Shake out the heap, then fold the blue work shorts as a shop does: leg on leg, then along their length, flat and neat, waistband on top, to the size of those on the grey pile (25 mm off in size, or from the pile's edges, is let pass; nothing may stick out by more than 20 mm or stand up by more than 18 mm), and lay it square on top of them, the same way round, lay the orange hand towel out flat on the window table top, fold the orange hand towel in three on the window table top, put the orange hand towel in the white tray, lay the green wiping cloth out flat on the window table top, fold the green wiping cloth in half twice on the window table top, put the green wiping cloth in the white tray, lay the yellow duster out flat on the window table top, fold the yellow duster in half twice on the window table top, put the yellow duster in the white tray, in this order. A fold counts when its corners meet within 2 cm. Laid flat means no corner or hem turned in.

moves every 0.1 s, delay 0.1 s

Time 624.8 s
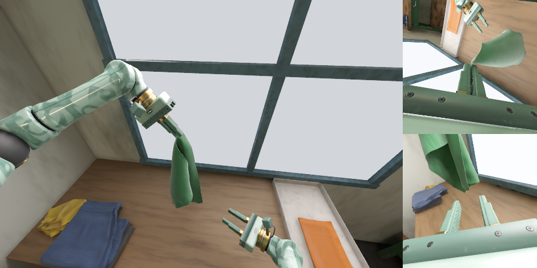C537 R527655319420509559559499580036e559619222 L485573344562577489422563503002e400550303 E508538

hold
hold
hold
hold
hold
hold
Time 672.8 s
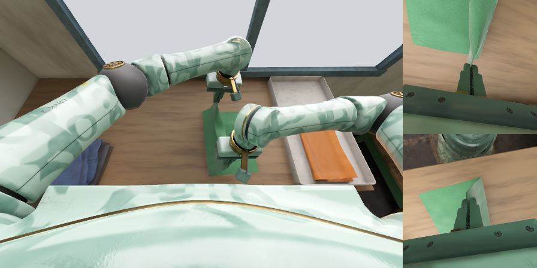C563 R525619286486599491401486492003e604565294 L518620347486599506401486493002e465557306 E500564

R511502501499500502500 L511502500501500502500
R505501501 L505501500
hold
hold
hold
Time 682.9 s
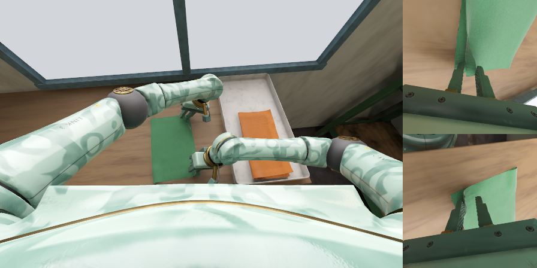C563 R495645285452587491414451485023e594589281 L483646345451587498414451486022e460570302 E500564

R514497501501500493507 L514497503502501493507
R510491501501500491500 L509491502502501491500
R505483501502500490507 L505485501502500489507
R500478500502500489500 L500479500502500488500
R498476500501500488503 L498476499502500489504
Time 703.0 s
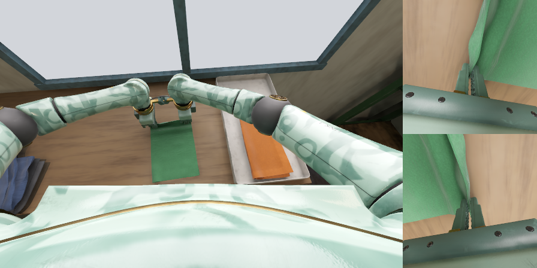C563 R486646338498600500483500599006e545574301 L450647333501600502517501401006e398569288 E500564

R502485485502500501500 L502485486
R502483484502500500500 L503484486502500500500
R503483484502500500500 L503483486502500500500
R504483484502500500500 L502483485502500501500
R504484484502500500500 L502483484502500501500
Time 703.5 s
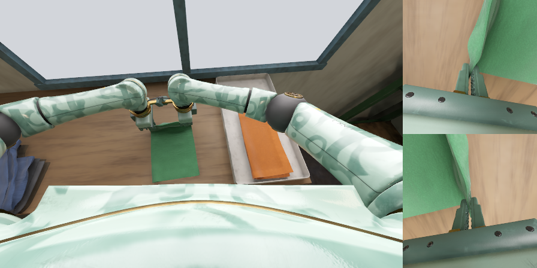C563 R487638331496600504483496598006e554574303 L451639327501600506517505402006e393566286 E500564

R504484484502500500500 L502483483502500500500
R503484484502500500500 L502484484502500500500
R502487487 L502487487
R502491491501500500500 L501491491501500501500
R501495495 L501495495
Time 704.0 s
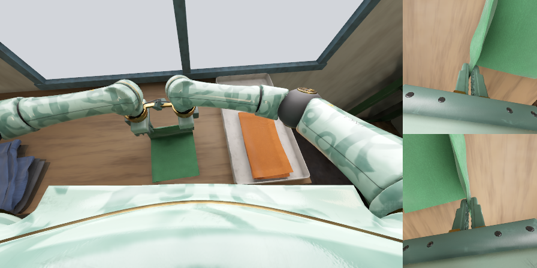C563 R489630323496600508483492598006e561572304 L452630319500600510517509402006e388562284 E500564

hold
hold
hold
hold
B496499500
B484497500
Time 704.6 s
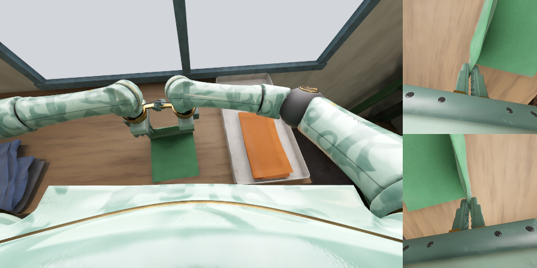C563 R489629322495600508483491598006e561571305 L453629317500599510517510402006e388562283 E500564

L500499498 B469495500
B460494500
B461494500
B472495500
B487498500
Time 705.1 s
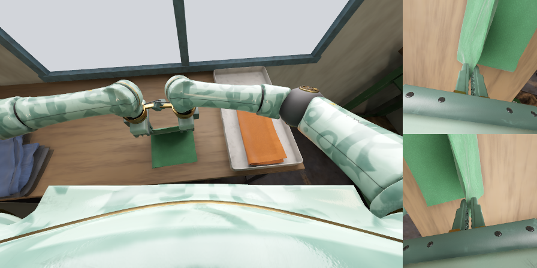C563 R489628323495600509483491598006e561571306 L453629318499599510517510402006e388562285 E500564

hold
hold
hold
hold
hold
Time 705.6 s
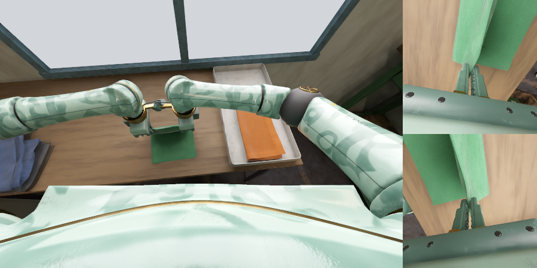C563 R489629322496600508483491598006e561571305 L453629317500599510517510402006e388562283 E500564

hold
hold
hold
hold
hold
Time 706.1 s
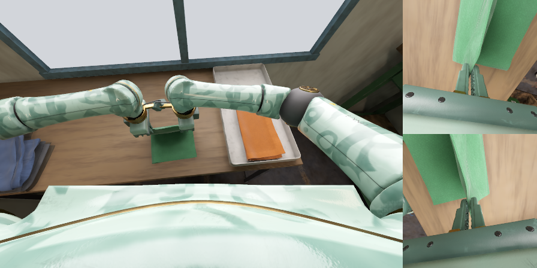C563 R489629322495600508483491598006e561571305 L453629317500599510517510402006e388562283 E500564

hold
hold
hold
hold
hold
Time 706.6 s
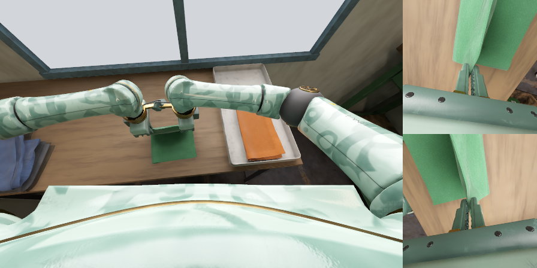C563 R489629322495600508483491598006e561571305 L453629317500599510517510402006e388562283 E500564

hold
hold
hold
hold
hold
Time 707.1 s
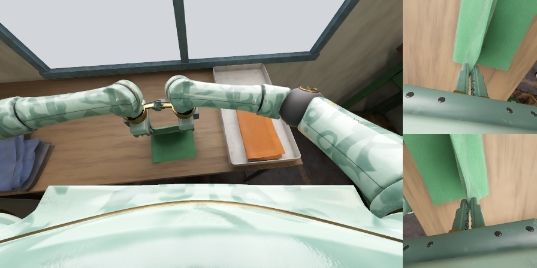C563 R489629322496600508483491598006e561571305 L453629317500599510517510402006e388562283 E500564

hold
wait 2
R501500497502500500500 L501501497502500500500
R502501494503500501500 L502502494504500500500
R503502490505500501500 L503502489506500501500
R503503488507500501500 L503502486507500501500
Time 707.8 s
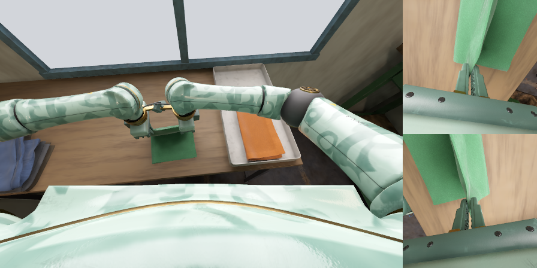C563 R489629321495599510483489598006e562572304 L453630316500599513517513402006e388562283 E500564

R502503487508500501500 L503503485508500501500
R502503487508500501500 L503504485508501501500
R503504488508500501500 L503504487508501501500
R502507489507500502500 L503506489508500501500
R502509490507500502500 L502508490507500501500
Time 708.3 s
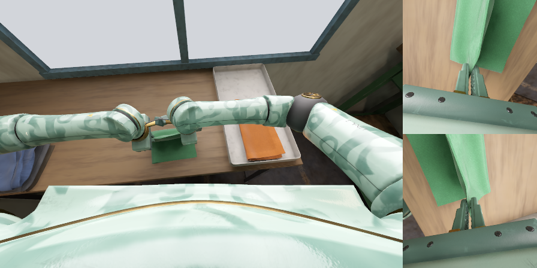C563 R491631315493597524483475595006e566575302 L455632309498596527516527405006e387566279 E500564

R502510491507500501500 L502510490507500501500
R502510490507500501500 L502510490507500501500
R502509491507500501500 L501510490507500502500
R502509491507500501500 L501509491507500502500
R501510492507500501500 L500509492507500501500
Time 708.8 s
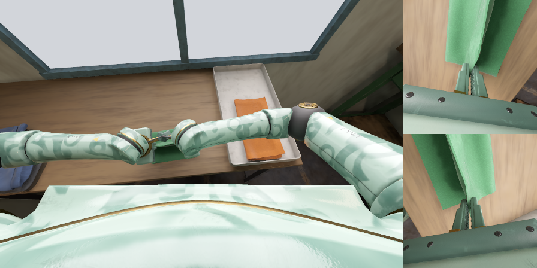C563 R492636310490593536484462591006e567580299 L456637304495592539515539409006e388572275 E500564

R501510494506500501500 L501509494506500501500
R501509494505500501500 L501509494505500501500
R501508496505500500500 L501509495505500501500
R501508496505500501500 L501508496505500501500
R500508496505500501500 L500509497505500501500
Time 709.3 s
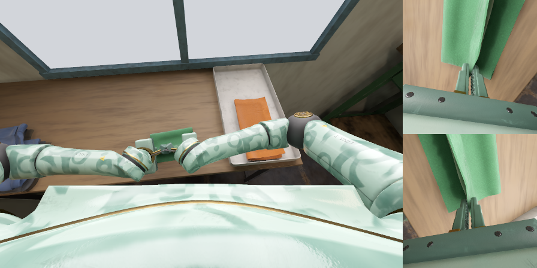C563 R492641306489588546485453587006e567584295 L456642301494587549514549414006e389577271 E500564

R500508496504500501500 L500508498505500500500
R500507497504500500500 L501506497503500500500
R501505498503500500500 L501504497502500501500
hold
L500501500501500500500
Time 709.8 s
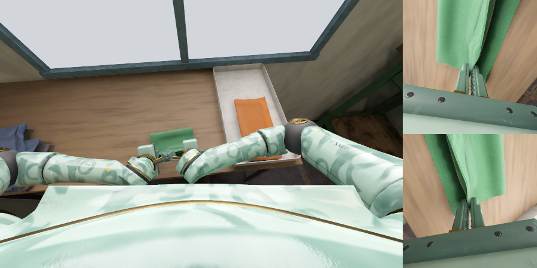C563 R492645305488584553485446583006e567587293 L456646300493583555514555418006e391581269 E500564

R500500500 L500500500
hold
hold
R500499499
R501499499500500500506 L500499499500500500506
R500498499
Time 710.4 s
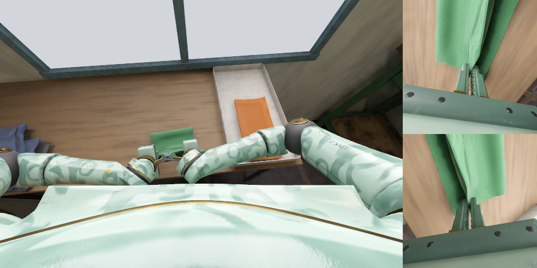C563 R492645305488584553485446583006e567587293 L456646300493583555514556418006e391581269 E500564

R500498498500500500508 L500499498500500500512
L500498498
R501499497 L500498497499500500503
R502499493498500500500 L501498493497500499500
R502500489496500499500 L502499489496500499500
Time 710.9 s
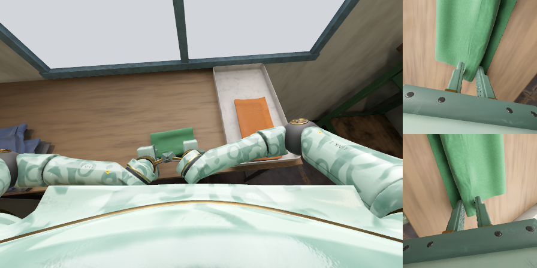C563 R493645304488584552485446583020e567587292 L456645299493583555514555418023e390581268 E500564

R501500492497500499500e502509490 L501500492497500500500
R499500496498500500505e505517481 L501500497
R500500499e506520477
Re505519476 L500500499
R501500495498500500500 L501500494498500499500
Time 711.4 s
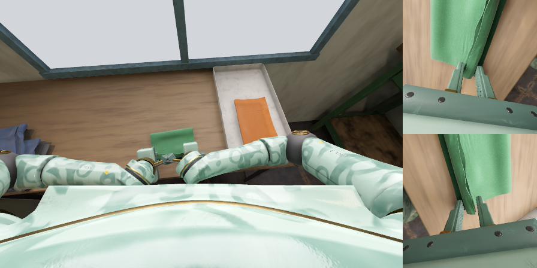C563 R493645301488587548485450586025e569593286 L457645296493586551514552416023e390581268 E500564

R502500489496500499500e501508488 L502501487495500499500
R501500490496500499500e500511483 L502501489495500499500
R500500496498500500503e500516474 L501500495
Re499517470
Re498516468
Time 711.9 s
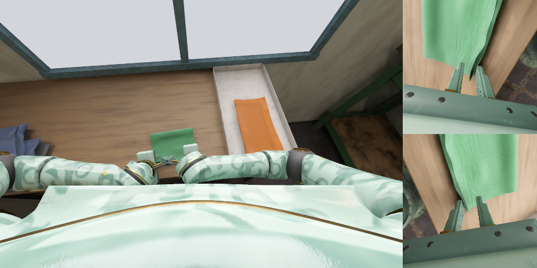C563 R493645298489589544484455588026e570600275 L457645292494588546515547413023e390581267 E500564

R500499499501500500496e496515468
R501499496499500499500e495512471 L501499497498500500503
R502498491496500499500e495509477 L502499492495500500500
R502494490493500499508 L502495490492500499507e499494505
R501489494490500498500 L501489494490500498500
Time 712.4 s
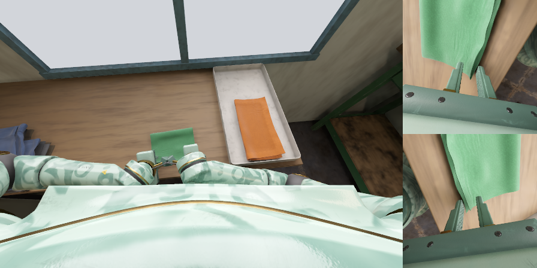C563 R494644296490591541484458589024e568607260 L458645290494590544515544411026e390581267 E500564

R500483499488501498510 L500483499488500498508
R500480501487501498500 L500480501487500498500
R500481502488500498504 L500480501488500498504
R500485500491500498500 L501485500491500499500
R500490500495500499500 L500491500494500499500
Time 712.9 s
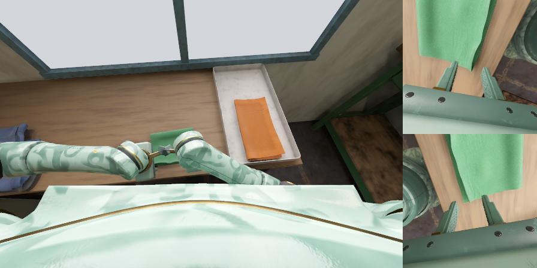C563 R494636295493598521483478596045e559608255 L458637289498597524516524404045e388574272 E500564

R500496499498500499500
hold
hold
hold
R501502498499500500493 L502502498499500500493
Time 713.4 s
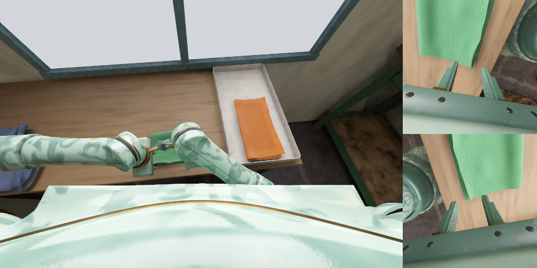C563 R494634295494599516483483597045e554608253 L458635289499598519516519403045e387572274 E500564

R501505496498500501479 L504505497498500500479
R501509493496500501500 L506509496496500499500
R501512492494500501486 L507512495495500498486
R501513491494500502500 L508514494494500498500
R502514492494500502497 L508514494495500498497
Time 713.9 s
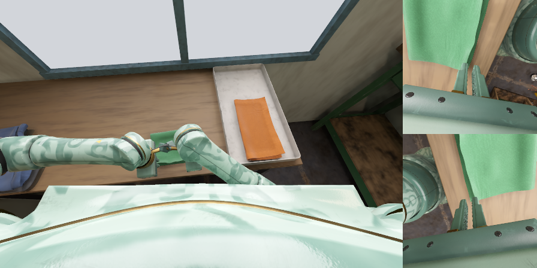C563 R495638292493599509483490598010e556609253 L461639287501599513516512402010e389574274 E500564

R502513494495500501500 L507514496496500499500
R501513496496500501500 L505514497497500499500
R501514497 L503514497498500499500
R501513497499499500500 L502513497498500499500
R501511497 L502511497
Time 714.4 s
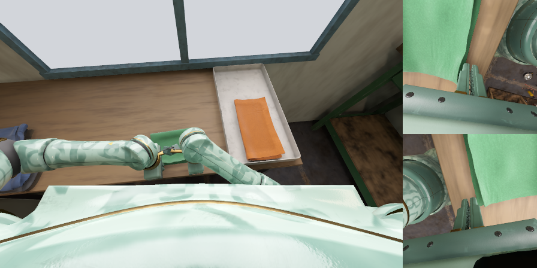C563 R495646289491600502483496598004e559609253 L464647285503600506517506402004e392578274 E500564

R500508498 L501507498
R500504499 L500504499
L500501500
hold
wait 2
R500500500
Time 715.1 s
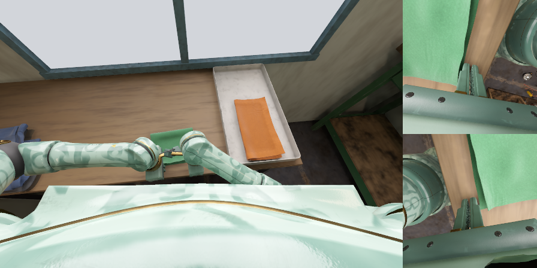C563 R495649289491600502482497598004e561609253 L464650285503600505517505401004e392579273 E500564

hold
L500500500
R500500500
R500501500
hold
L500501500
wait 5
R500501500 L500500500
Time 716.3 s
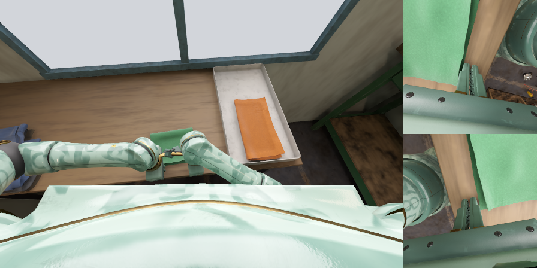C563 R495649289491600502482496598004e561609253 L464650285503600505517505401004e392579273 E500564

hold
hold
R500500499
hold
hold
R500500500
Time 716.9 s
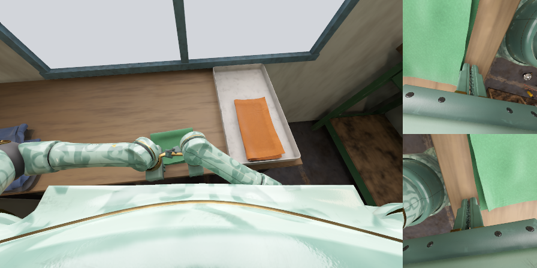C563 R495650289491600502482496598004e561609253 L464650285503600505517505401004e392579273 E500564

hold
hold
hold
R500500500
hold
hold
hold
R500501500
hold
hold
hold
R500500500
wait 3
R500500501
R500500502 L500500501
R500500503 L500500502
R499500503 L500500503
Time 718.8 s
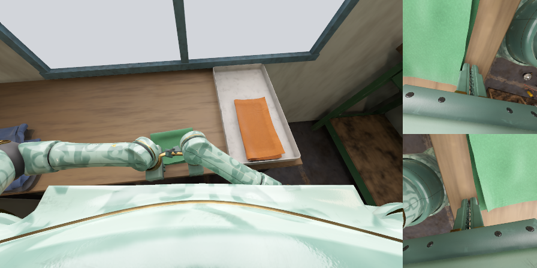C563 R495650289491600502482497598004e561609254 L464650285503600505517505401004e392579273 E500564

R499500503 L500500503
R499500503 L500500503
R500500503 L499500503
R500500503
R500500504 L499500502
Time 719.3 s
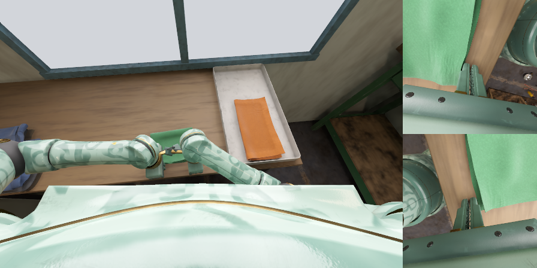C563 R495650291491600502482497598004e560609255 L464650287503600505517505401004e392579274 E500564

R499500504 L500500503
R499500503 L500501503
R499500502 L500501502
R500500502 L500500502
R500500502
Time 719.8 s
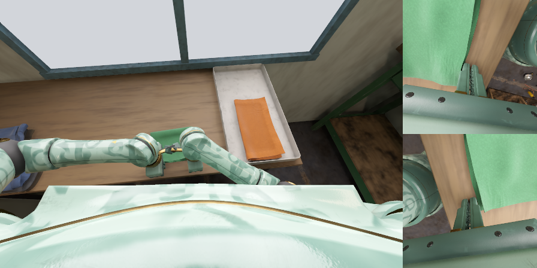C563 R495650292491600502482497598004e560608256 L463650288503600505517505402004e392579274 E500564

hold
hold
hold
R500499499 L500498499
R500497498500501500500 L499496497
R500494497499501500500 L499494496
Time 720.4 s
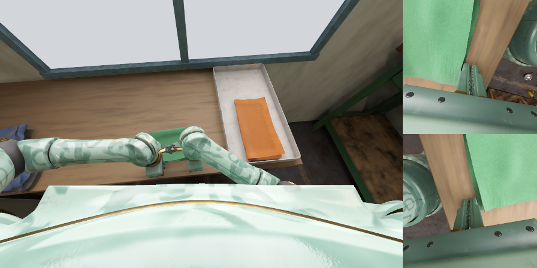C563 R495650292491600502483497598004e560608256 L463650288503600505517505401004e392579274 E500564

R499490497499500500507 L498491496499501501507
R499487498 L496487499
R499485500499500499512 L495484501499500500509
R499483502498500499500 L494482501498500500500
R499483503498500500503 L494482501498500500503
